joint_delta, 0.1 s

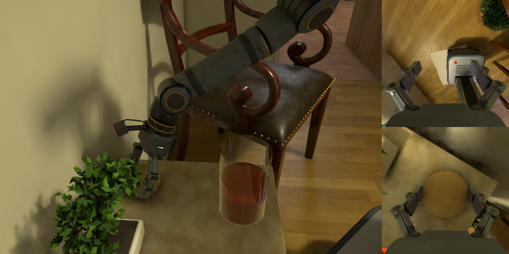R joints 17 29 41 38 -36 -13, 523 -517 553, 45 -13 -88, -28 -96 -1, 98. L joints 1 0 107 0 -108 0, 422 216 710, 0 0 -100, 0 -100 0, 106. Torso joints 643. Camera 763 17 1067, -51 -67 -54, -78 62 -3

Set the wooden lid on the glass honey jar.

R485505530490486521488
